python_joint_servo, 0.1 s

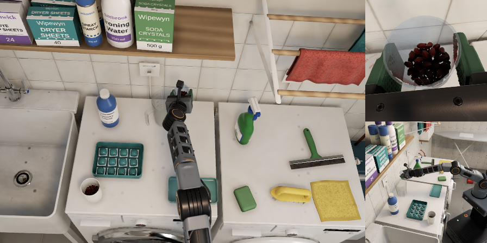R joints 34 58 49 114 -22 58, 668 -486 204, 51 -76 -41, -74 -63 23, 60. Torso joints 487. Camera 111 153 1424, 33 -39 -86, -69 -72 6
arm.servo_j([0.592, 1.004, 0.849, 1.996, -0.384, 1.021])
arm.gripper.move(0.060)
torso.move(0.487)

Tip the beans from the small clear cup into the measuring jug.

arm.servo_j([0.591, 1.004, 0.850, 1.995, -0.384, 1.022])
arm.gripper.move(0.057)
